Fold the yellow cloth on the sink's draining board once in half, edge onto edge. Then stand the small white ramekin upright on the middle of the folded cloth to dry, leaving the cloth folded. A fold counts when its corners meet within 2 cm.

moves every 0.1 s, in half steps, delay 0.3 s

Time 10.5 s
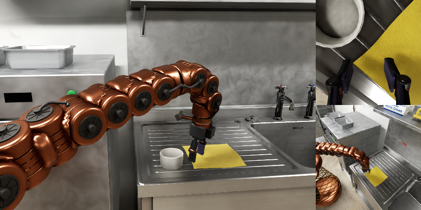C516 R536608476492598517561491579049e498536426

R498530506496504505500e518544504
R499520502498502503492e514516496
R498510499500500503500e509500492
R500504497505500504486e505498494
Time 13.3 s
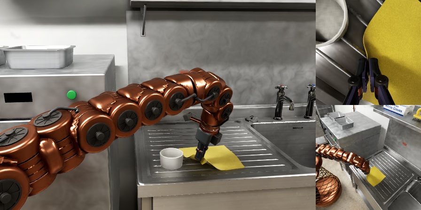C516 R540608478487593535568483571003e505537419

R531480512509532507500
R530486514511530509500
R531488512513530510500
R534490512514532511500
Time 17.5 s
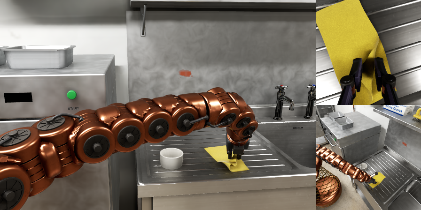C516 R572611478515580558598497479027e512550411

R533504478
R533504478500502500500
R536498477
R533496478500500500522
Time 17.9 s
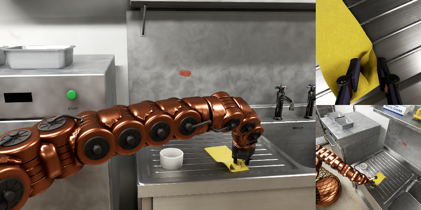C516 R577612474517580558596500471027e514552409

R522472485
R511450493501500498528
R507452495
R501470498
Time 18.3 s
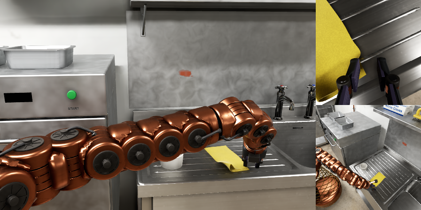C516 R584612469518580557595500470028e520559406

R501486498
hold
hold
hold
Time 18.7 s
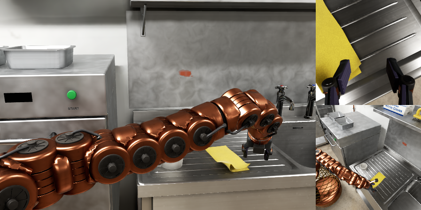C516 R586604468518580557595500470057e522556404

hold
R490502503497496500489
R479506507493494502471
R470510509490492503500
R464512507490490503465
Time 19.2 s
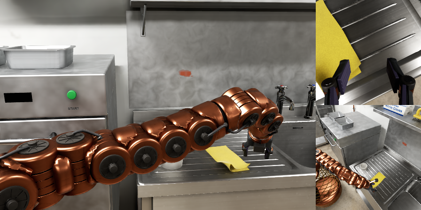C516 R586603467518580557596500470056e522556404

R461514507489488504500
R462516506488490503481
R463522504488490503500
R465524503490490503500
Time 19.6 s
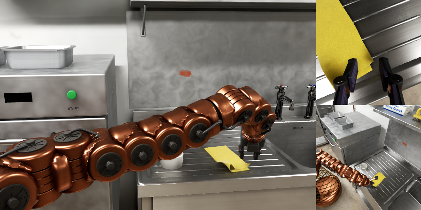C516 R579605469513584553597500477029e520556407

R468520495493494502500
R465512496
R467508494
R472510493
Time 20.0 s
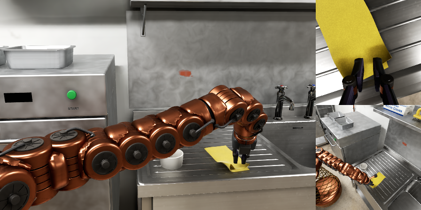C516 R572610470508588547599500484014e516557411

R475510496
R481510498
R488510499
R493508499
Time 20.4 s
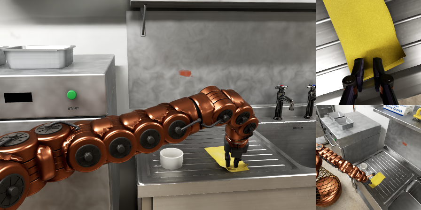C516 R565612468507588547599500484014e508555413

R497506498
hold
hold
R502490504500504500500
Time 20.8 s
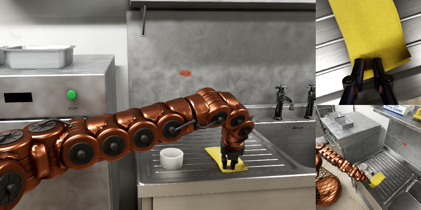C516 R563614468508588547599500484014e505555413

R505478507500510500514
R510478516500520500500
R519486525500530500527
R522492527500534500500
R523494526500536500522
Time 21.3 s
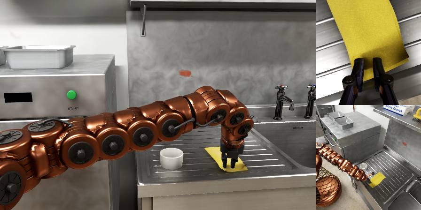C516 R564611469510588546598500479016e504554415

R525502523500534500500
R526510518501530498500
R526514505501520498500
R521514496501510498500
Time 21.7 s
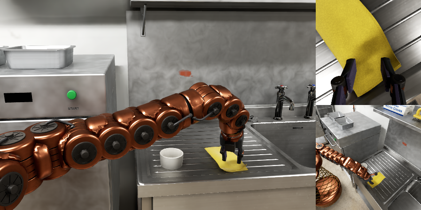C516 R568610474519588543591501458043e504555419

R517514491
R511514493
R508512493
R504508495500500500493
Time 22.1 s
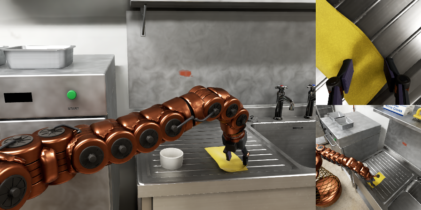C516 R573612476526588539583500445048e506559421

R501504498501500498500
R500502497502500497490
R498502499502500497490
R500502497504500498490
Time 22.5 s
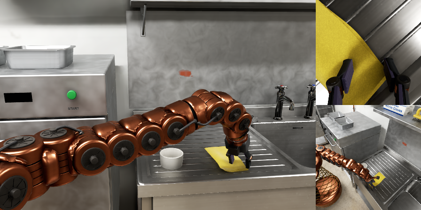C516 R575615475526588540583500444047e507560420

R500502500504500498500
R500504500502500497491
R500504500504500495500
R500504500505500497490
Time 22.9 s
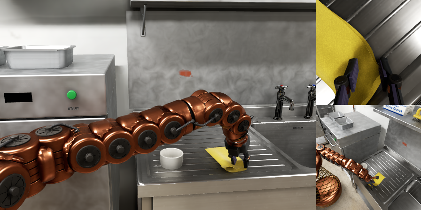C516 R575614474528587542583500445029e505559420

R500504500504500498500
R501504498504500498500
R500504500500500500497
R500504500496500502511
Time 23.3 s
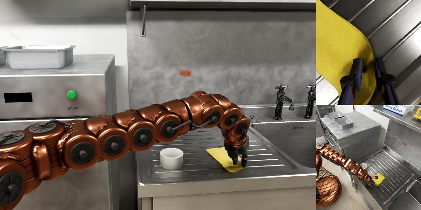C516 R575614474530584545583500445015e503557418

R502504501495500503500
R499504502495500503526
R503504500496500502500
R502504501496500502525
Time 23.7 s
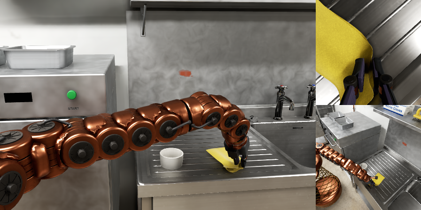C516 R575614474530584545583500445015e503558419

R503504502496500505500
R502504501496500505500
R503502500496500502500
R499502502496500502500
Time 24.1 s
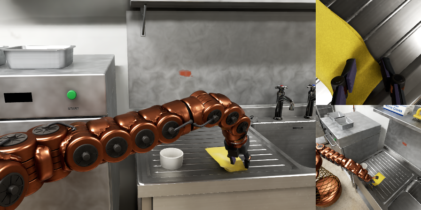C516 R575615474528586542583500445047e505559420

R500492500
R498478499499500502503
R485466503
R471464505500500500508
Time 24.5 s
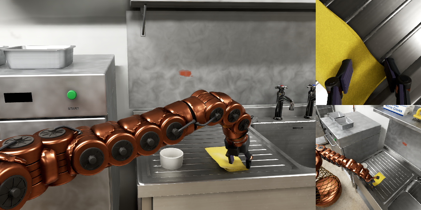C516 R575615475527588539583499445050e506560420

R455466508e454478512
R449470506500500500504e449486510
R455478505
R469484504
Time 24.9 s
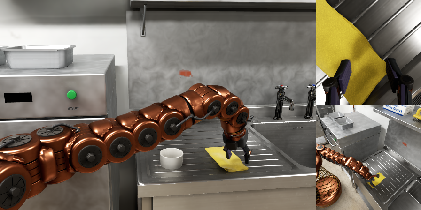C516 R572609475526588539583500445056e504556421

R484492500
hold
hold
hold
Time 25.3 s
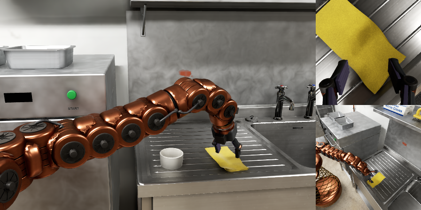C516 R562604476526588539583500445060e494554423

hold
hold
R476490499503496500508
R454482497504490498520
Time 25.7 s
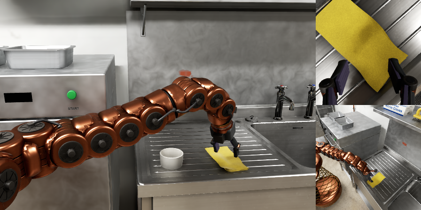C516 R562604476526588539583500445060e494554423

R456482498
R476492499500494500500
R483496499
R484496498500496500500
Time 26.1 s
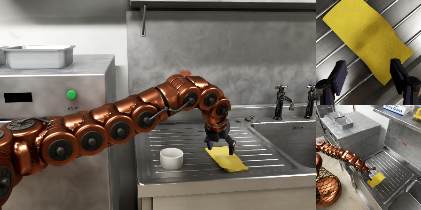C516 R556601475525587542586500448070e489552422

R483496499501496498500
R485496496
R488494496502498501500
R484494498502496501500e490442484
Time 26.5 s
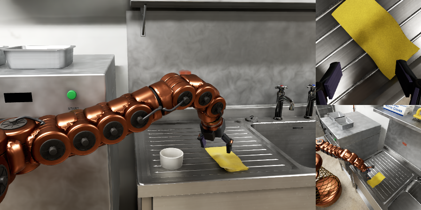C516 R552600475524587543587500451080e485552421

R483496499e487426477
R474494500501494498500e490430477
R473492502501494498509e492442471
R476492499501494498500e500450467
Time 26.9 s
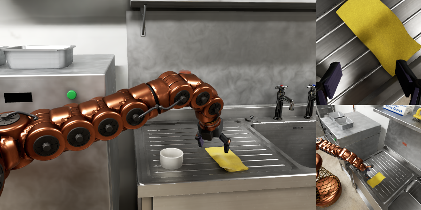C516 R550599474523586545588501452080e483549420

R477494497500494500500e506456467
R474494497502494501500e508460458
R474494497503494500500e511466457
R474494495503494500500e509472456
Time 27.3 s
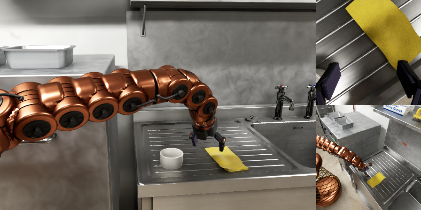C516 R545599474522586546590500456087e481536414

R474492497503494500500e511476463
R474496497502494501500e512480466
R468498495503492500504e513482457
R455500492504490501500e517482447
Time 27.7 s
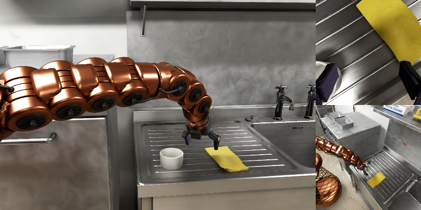C516 R539598474521585548591500459089e482529406

R441498491504486501500e513484442
R433500491506484499503e514490440
R425504489506482499500e512494443
R426504490507482501500
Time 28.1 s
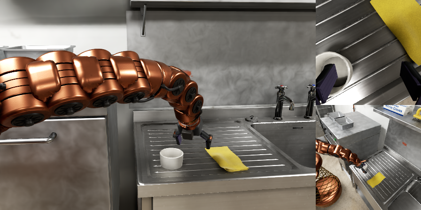C516 R529597473519584552594500466093e485524394

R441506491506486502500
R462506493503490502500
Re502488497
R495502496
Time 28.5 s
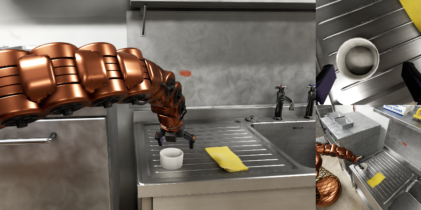C516 R516597472515581557597498476095e486522386

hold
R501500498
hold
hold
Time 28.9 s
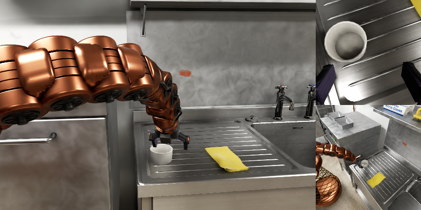C516 R512598471513581557598499479095e487520384

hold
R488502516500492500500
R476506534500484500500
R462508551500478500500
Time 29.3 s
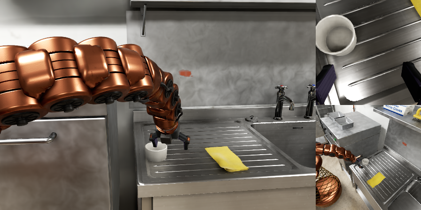C516 R512598471512581558598500479095e487520384

R457508555500474500500
R463506547498478499500
R477504533498486499500e495480545
R486502517e499476527
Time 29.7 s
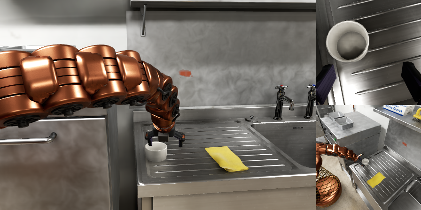C516 R507599479504581559600501492095e485523389

R496506502500498500500
hold
R501498498
hold
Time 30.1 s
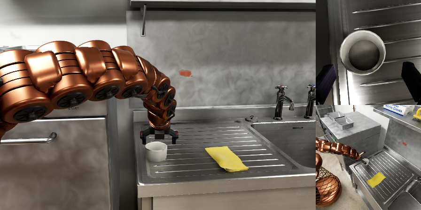C516 R502600485499581558600500501095e483522398

R500500500
R500502503
R495506509
R490512515
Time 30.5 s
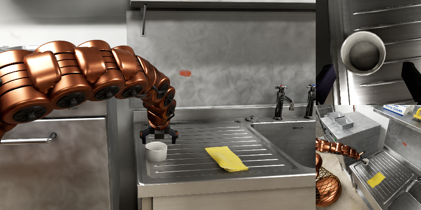C516 R502599485499581559600500501095e483522398

R488520521e496502528
R490526523e495508532
R494532521e495514526
R496532518e497520526
